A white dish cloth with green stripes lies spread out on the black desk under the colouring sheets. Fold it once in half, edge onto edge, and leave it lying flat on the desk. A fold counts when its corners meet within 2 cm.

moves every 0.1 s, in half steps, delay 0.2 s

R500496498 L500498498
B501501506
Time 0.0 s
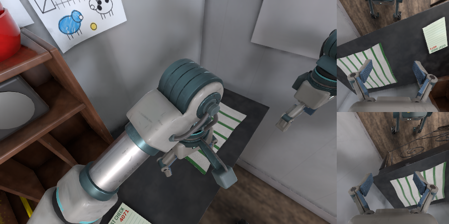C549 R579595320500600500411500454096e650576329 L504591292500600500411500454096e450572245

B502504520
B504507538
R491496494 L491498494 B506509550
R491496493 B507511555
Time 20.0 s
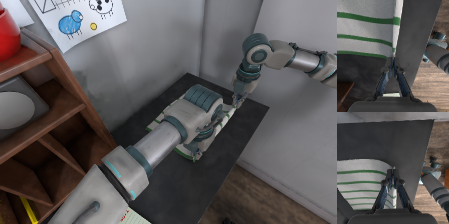C549 R556616359500600500576500435003e632583339 L512616309500600500576500435003e464559245

R473472520 L475474521
R474476523 L471478524
R473480525e463476505 L470480526
R469484525e461474504 L469486525
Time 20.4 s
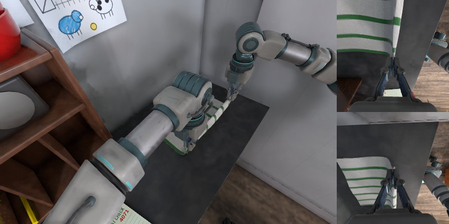C549 R551611364500600500576500435003e625581340 L507611314500600500576499435003e465558245

R468484527e456480504 L469488525
R468490527e456490504 L466492526
R466494526 L463494527
R466500526 L465500528
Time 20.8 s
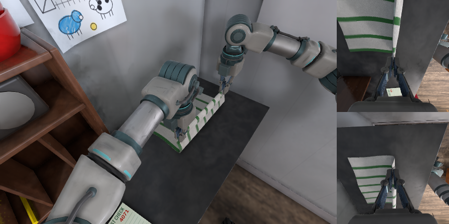C549 R544608370500600500576500435003e617576341 L500608321501600500576499435003e467559247

R465502528 L467502529
R468506527 L471506524
R470510526 L472508522
R474512523 L475510521
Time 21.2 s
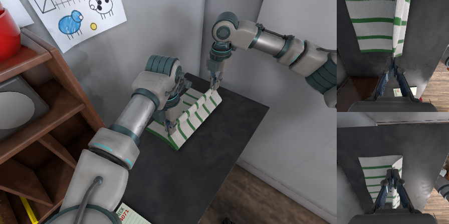C549 R537608377500600500576500435003e607575342 L493609328500600499576499435003e470561250

R476512519 L476512518
R480512515 L481514513
R484512510 L484514510
R488512508 L485514508
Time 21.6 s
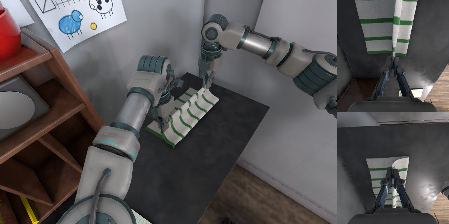C549 R531612382500600500576500435003e599575341 L487612333500600499576499435003e473564253

R490510507 L486512507
R491508505 L489510504
R493506501 L495506502
R496502498
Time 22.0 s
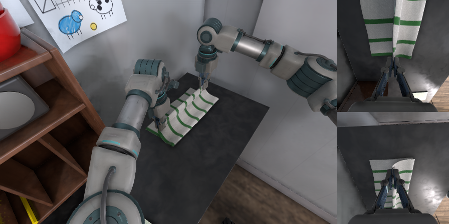C549 R528615385500600500576500435003e595577341 L484615335500600500576500435003e474567255

L499498497
hold
R502496496
hold
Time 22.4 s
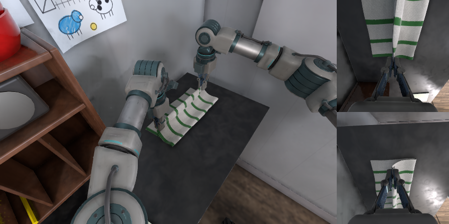C549 R527616385500600500576501435003e593577341 L483616336500600500576500435003e475567256

hold
L501496494
hold
L501498494
L501498494
hold
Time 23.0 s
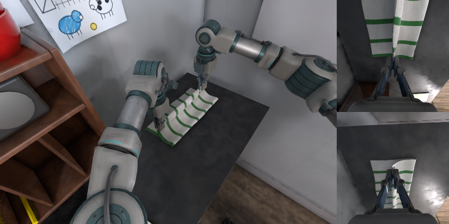C549 R528616385500600500576500435003e594577341 L483616336500600500576500435003e475567255

hold
R498504499 L498504499
R495512502 L496512500
R492518503 L493518501
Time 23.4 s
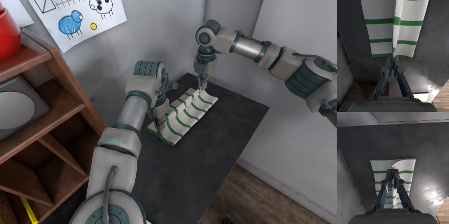C549 R528616385500600500576501435003e594577341 L483616336500600500576500435003e475567255

R492520503 L490522502
R492522503 L492522503
R492522503 L495522502
R494518504 L496518500
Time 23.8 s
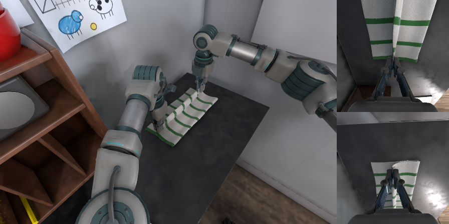C549 R526621387500600500576500435003e592579341 L482621337500600500576499435003e475570256

R495514502 L495514497
R496510498 L496508498
R498504499500500500515 L498504499502500501515
R498500499500500500506 L499500497502500501505
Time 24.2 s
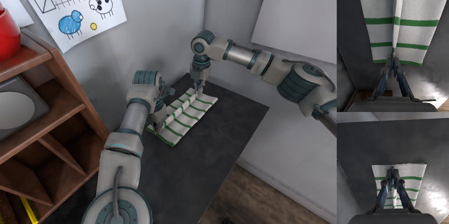C549 R524625388500600500576500435003e589581341 L481625338500600500576500435003e476573257

R496498498500500500511 L497498497500500500505
R496498498 L496498498
R496496500503500499503 L496498500500500500509
R495496502 L494498499
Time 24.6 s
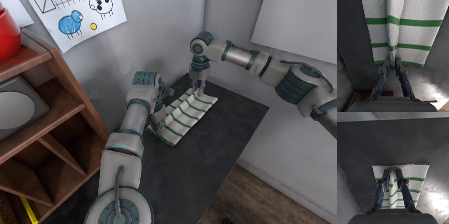C549 R524626389500600500576500435018e588582341 L480625339500600500576500435013e476573258

R493494501500500500511 L494496499500500500509
R493496501 L496496500
R493496501500500500507 L496498500502500501508
R496496500 L494498499
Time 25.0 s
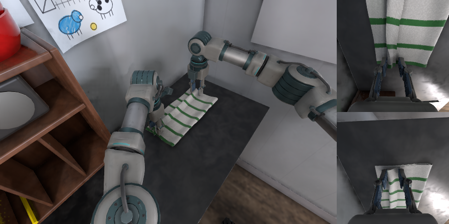C549 R522626390500600500576500435029e586582340 L479625340500600500576500435029e478574259

R496496500502500501506 L494496499500500500505
R496496500 L496496498
L497496497
R499496497
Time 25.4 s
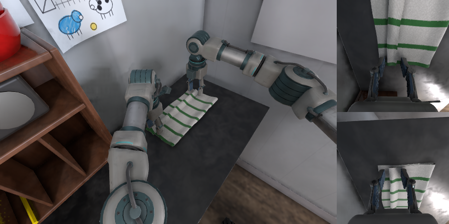C549 R521626391500600500576500435041e583581339 L477625341500600500576500435040e481575260

hold
hold
hold
hold
hold
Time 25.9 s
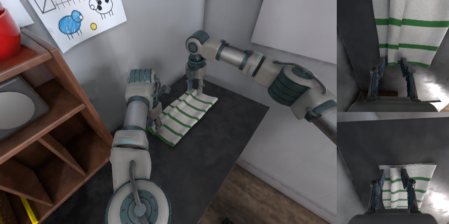C549 R521626391500600501576501435041e582581339 L477625342500600500576500435040e482575261

R503496495 L502498490
hold
hold
R501496494
hold
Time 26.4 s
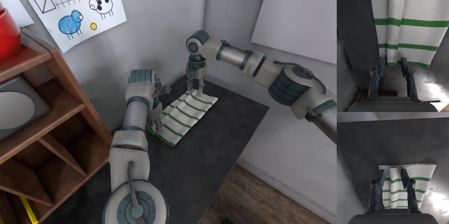C549 R521626391500600501576501435041e582581339 L477625342500600500576500435040e481575261

hold
R501498498 L498498495
R497498501 L495500496
R495498502 L493502497
R493498501 L492502498
R493498501 L494500499
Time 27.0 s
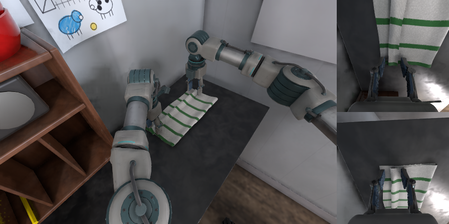C549 R520626392500600500576500435041e581581339 L476626342500600500576500435040e483575261

R494498504502500501500 L495498497501500503500
R494496504 L495498497503500503500
R493496501503500503500 L494498495505500504500
R491496500505500504500 L494496495505500504500e512506503
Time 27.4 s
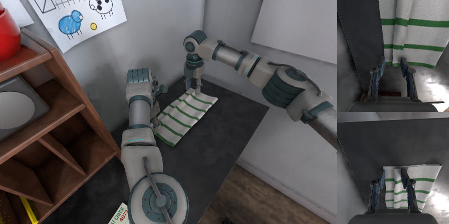C549 R518626394499600501576501435041e577581337 L474626344499600500576501435040e489578264

R493496501505500504500 L492494494505500504500e518506508
R493494501505500504500 L498496495505500504500e515508507
R495496502505500504500 L494496495504500506500e504506502
R492496503505500504500 L492498494505500504500e506508505
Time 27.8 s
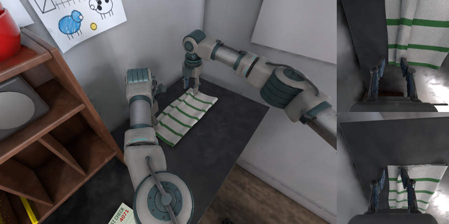C549 R516626395496600503576505435041e575580336 L472626345496600503576505435040e491578265

R492498503505500504500 L491496496505500504500e510508507
R493492501505500504500 L494494495505500504500e510506507
R493496501505500504500 L496496494504500506500e503506503
R492492503505500504500 L495496496505500504500e494500499
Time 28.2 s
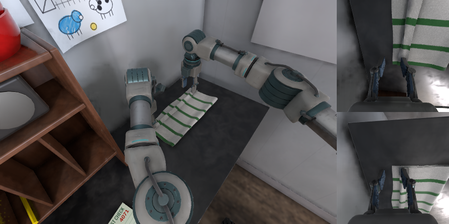C549 R514626397493600506576509435041e574580336 L470626347493600506576509435040e492578265

R493494501505500504500 L494498495505500504500e500502500
R494496499505500504500 L494496495505500504500e509506504
R493496501504500506500 L495496496505500504500e515510507
R495496502504500506500 L496498494505500504500e516514508
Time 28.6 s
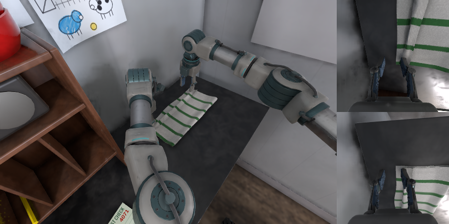C549 R512626399490599509575513436041e573581336 L469625348490599508575513436040e492578265

R496496500505500504500 L496498494505500504500e515512505
R496496498 L496498494e495502497
R497496497 L497498492503500503500e477498492
R498496495502500501500 L497498488e481500493
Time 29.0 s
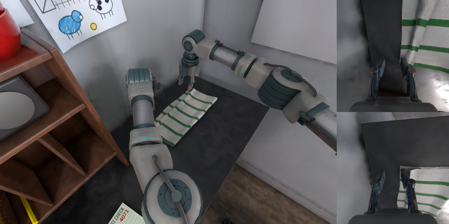C549 R511626401487598511575517436041e573581336 L467625350487599511575517436040e495579266

Le496504498
hold
hold
hold
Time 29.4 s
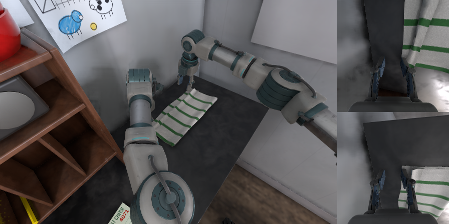C549 R510625401487598512575518436041e572581335 L467625350486598512575518436040e491578265

hold
hold
R504496491
L501498487
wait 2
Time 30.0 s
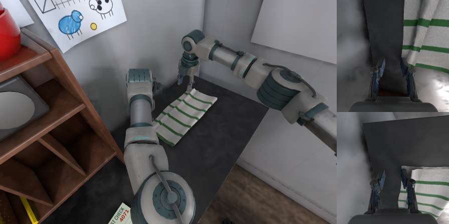C549 R510625401487598512575518436041e573581336 L467625350486598512575518436040e492578265

R502490492 L503490488e513504501
R502482490500500500495 L504484486500500500495e516502503
R509480485498500499500 L510480483499502497500e492494494
R519484478497500497489 L518484475498500495488e456484482
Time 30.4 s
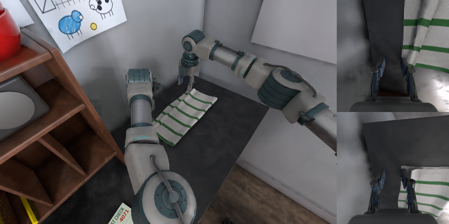C549 R510625401487598512575518436041e573581336 L466625350486598511575518436040e492578265

R529488471496500494500 L523488469496500494500e447484477
R537488464493500492491 L530492463494500493492
R543494460491500491500e540498510 L537496464493500490500
R543498460491500491491 L538498467492500490491
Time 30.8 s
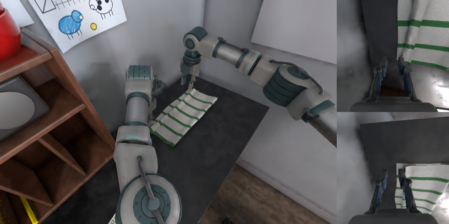C549 R513622397489599510575515436029e579580338 L470622348488599510575515436028e484573261

R540500461491500491500 L536502470492500490500
R537502464493500492494 L533504471491500491494
R531504470493500492500 L528506473493500492500
R525506474494500493500 L522508477494500493500
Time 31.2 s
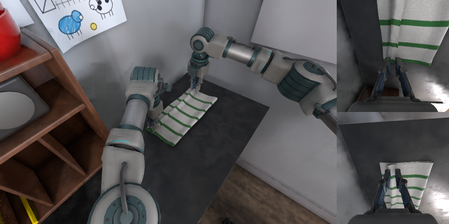C549 R522622390495600505576507435013e590579341 L477622342495600505576507435012e478571258

R516508481495500496500 L512510484
R509510486 L508510488499500497500
R505508494 L505508494
R502506496 L502506496
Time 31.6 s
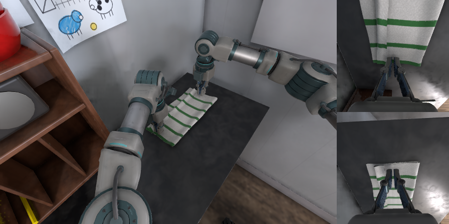C549 R527624385499600501576501435005e595581342 L482624338499600501576501435005e475571257

L500502496
hold
hold
hold
